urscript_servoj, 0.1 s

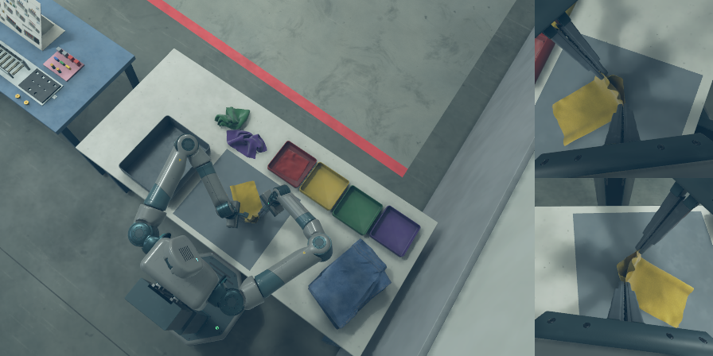R joints 96 27 -113 99 116 -67 -103, 525 -75 887, -32 19 -93, 29 95 10, 2. L joints 100 17 -115 133 64 -62 64, 436 -15 893, 20 -22 -95, -86 -51 -6, 2. Torso joints 698. Base. Camera 31 -339 2976, 30 16 -94, 58 -81 5
servoj([1.6820, 0.4796, -1.9651, 1.7286, 2.0217, -1.1715, -1.7904]) # right
rq_move(250) # right
servoj([1.7507, 0.2920, -2.0044, 2.3242, 1.1104, -1.0846, 1.1186]) # left
rq_move(251) # left
set_torso([0.698])
set_base([0.000, 0.000, 0.0000])

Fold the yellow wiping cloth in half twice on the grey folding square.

servoj([1.7170, 0.4145, -1.9804, 1.6707, 2.0639, -1.2058, -1.6043]) # right
rq_move(247) # right
servoj([1.7433, 0.3832, -1.9682, 2.3344, 1.1286, -1.0753, 1.2196]) # left
rq_move(245) # left
set_base([0.000, 0.000, -0.0004])
